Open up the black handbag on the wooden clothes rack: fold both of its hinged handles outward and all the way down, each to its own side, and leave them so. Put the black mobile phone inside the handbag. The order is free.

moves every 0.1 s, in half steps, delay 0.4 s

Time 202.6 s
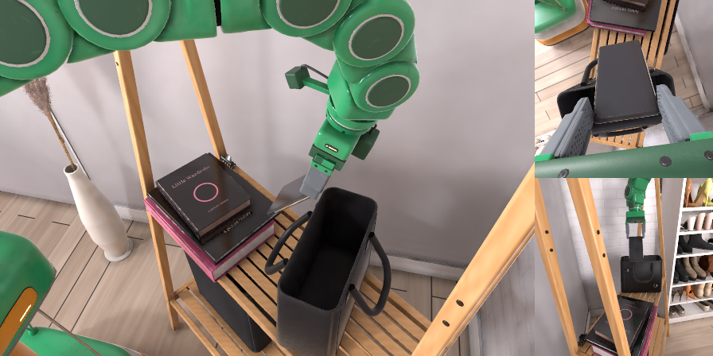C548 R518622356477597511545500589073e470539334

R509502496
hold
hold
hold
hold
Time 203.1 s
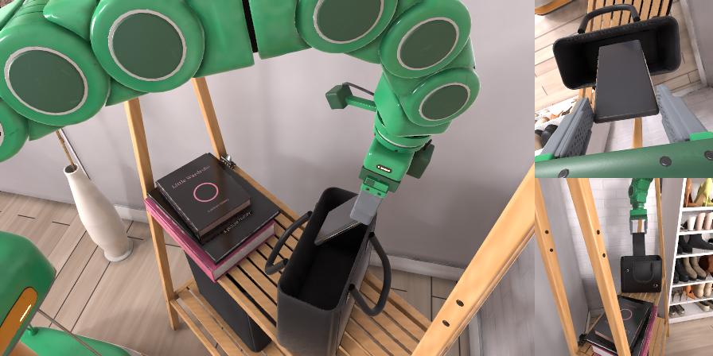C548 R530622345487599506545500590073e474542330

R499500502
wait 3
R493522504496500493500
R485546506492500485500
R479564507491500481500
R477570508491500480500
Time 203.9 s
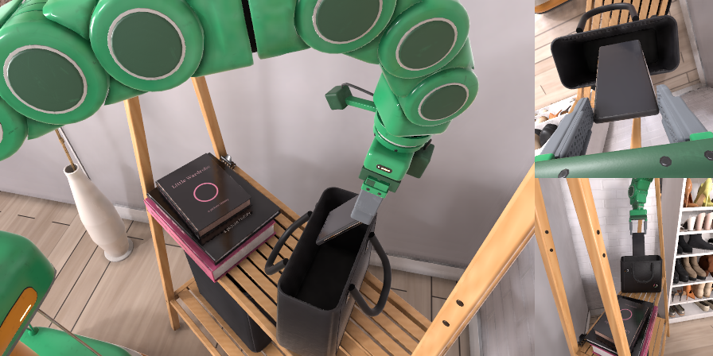C548 R530622346487599506544500590073e473542330

R473580509489500480500
R475582508489500478500
R479582507489500482500
R485584506493500487500
R494582501496500491500
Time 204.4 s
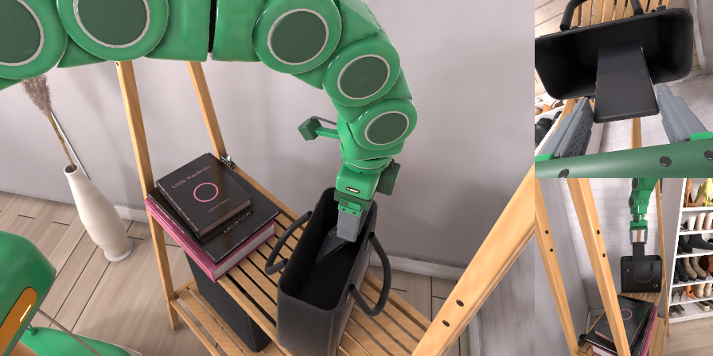C548 R525640348504600498544499590073e463541340

R499584496
R505572497
R507558496
R509542496
R506530499
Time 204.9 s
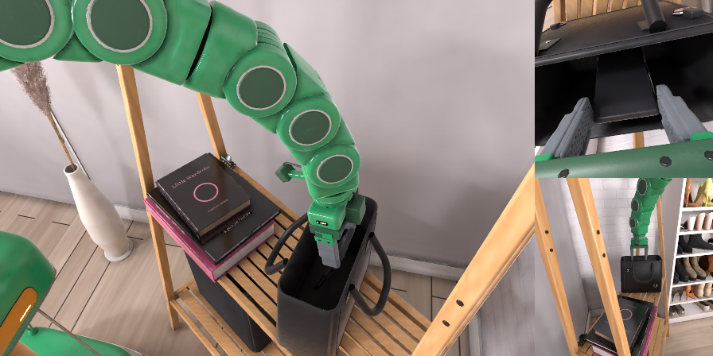C548 R523663349516598492544500590073e462552349

R502518500
hold
hold
hold
R500500500
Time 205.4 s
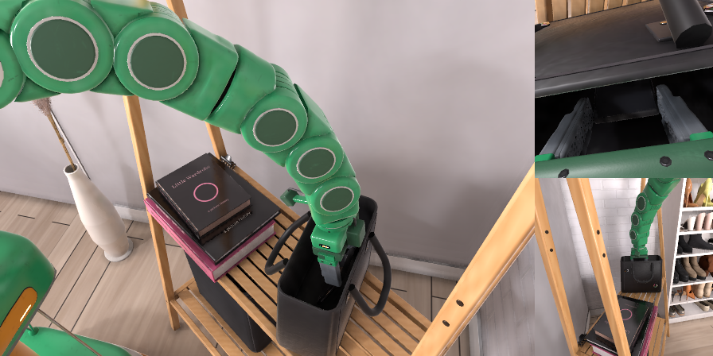C548 R524674348516598493544500590073e466560348

hold
hold
R500498498
hold
hold
R500498500500500500521
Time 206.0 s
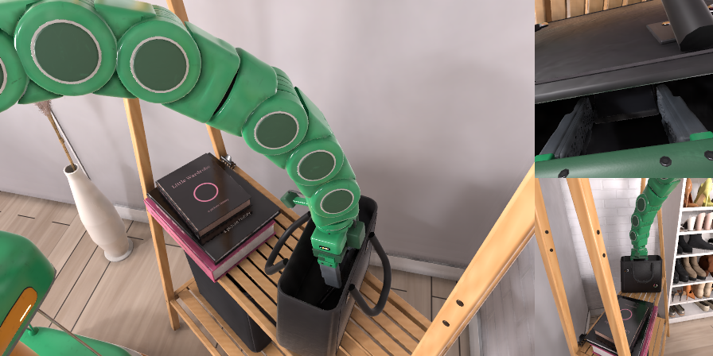C548 R524675348516598493544500590073e466561348

R500500500
hold
hold
hold
R498488500
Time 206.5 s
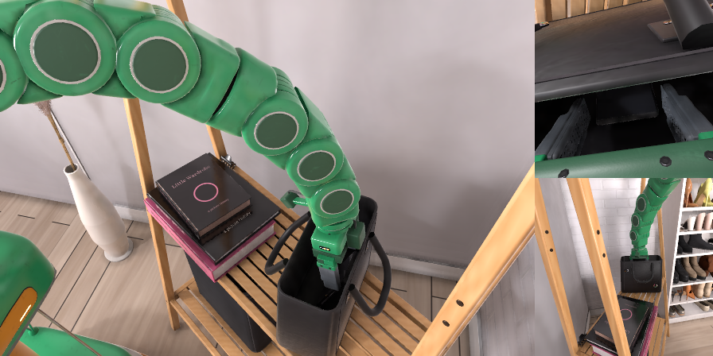C548 R524675348516598493544500590094e466560348

R496470501
R493446504
R487428507
R487418507500500502500
R491414506501500506500
R493414504505500511500
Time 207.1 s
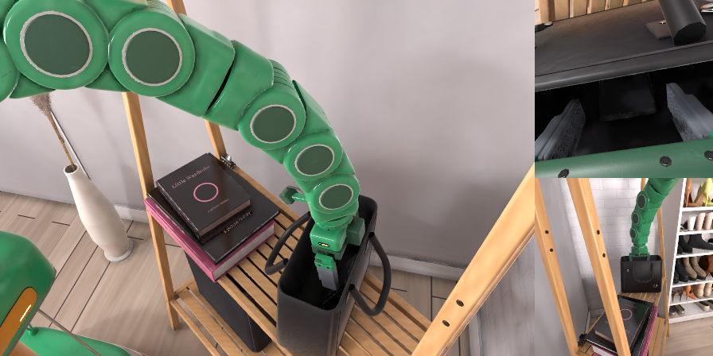C548 R523669348516598493544500590094e464556348

R494414501508500517500
R492426500509500520500
R494444499507500519500
R496466501505500511500
R498486500
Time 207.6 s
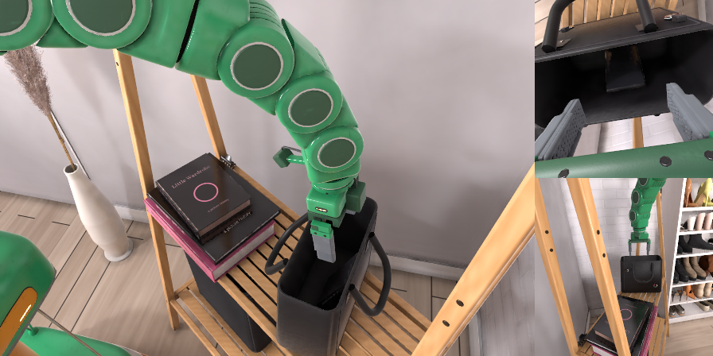C548 R521646350509599496544499590094e459541345

R500496500500500502500
hold
hold
hold
hold
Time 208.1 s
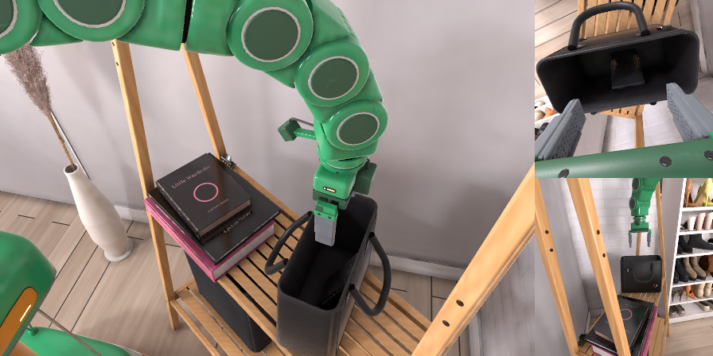C548 R520638350500600500544500590094e461538341

hold
hold
hold
hold
hold
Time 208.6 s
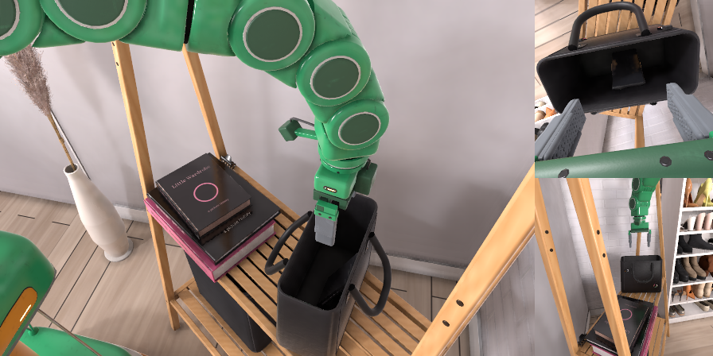C548 R520638350500600500544500590094e461538341

hold
hold
hold
hold
hold
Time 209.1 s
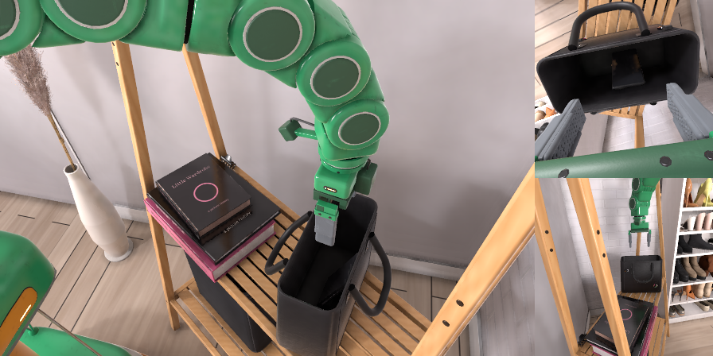C548 R520638350500600500544500590094e461538341

done
